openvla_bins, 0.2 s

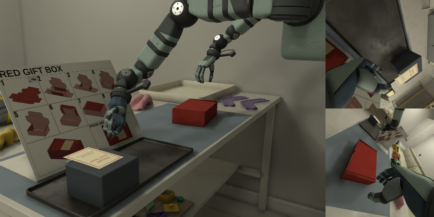R 205 -133 1392, 0 97 23, -81 13 -57, 39, tips 12 14 105, 18 65 105, 4 66 105, -11 66 102. L -146 47 814, -25 26 -93, 0 -96 -27, 23, tips 13 -15 105, 13 -65 106, 6 -36 63, -8 -34 56. Base. Camera 1123, 1 -97 -23

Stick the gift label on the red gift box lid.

128 128 128 128 128 128 126 128 128 128 128 128 128 128 128 128 128 128 128 118 137 117 122 132 129 60 128 126 127 128 132 127 128 128 127 128 128 128 128 128 128
